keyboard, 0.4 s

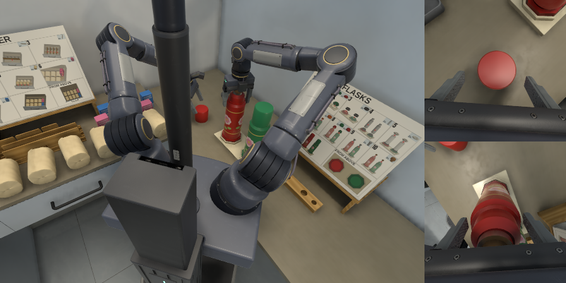R 127 592 787, 0 100 0, 96 0 28, 92. L -41 733 935, 41 91 -10, -25 0 -97, 100. Base. Camera 819, 3 73 68, 100 -4 0

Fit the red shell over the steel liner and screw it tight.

R> x26
